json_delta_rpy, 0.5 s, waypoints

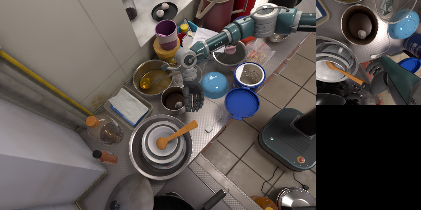R 561 -510 226, 72 60 -35, -42 -1 -91, 34, tips 15 23 124, 21 71 125, 4 71 125, -13 72 122, -27 73 110. Camera 773 -279 1017, -15 -40 -90, -70 69 -18

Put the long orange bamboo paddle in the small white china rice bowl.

{"arm": {"position": {"x": -25.3, "y": -17.2, "z": 80.0}, "rotation": {"roll": -0.3, "pitch": -0.5, "yaw": 0.1}, "thumb": {"thumb_x": 0.3, "thumb_y": -0.6, "thumb_z": -0.5}, "index": {"index_x": 0.0, "index_y": -0.1, "index_z": 0.0}, "middle": {"middle_x": 0.0, "middle_y": 0.1, "middle_z": 0.0}, "ring": {"ring_x": 0.0, "ring_y": 0.1, "ring_z": 0.0}, "little": {"little_x": 0.1, "little_y": 0.2, "little_z": 0.0}}}
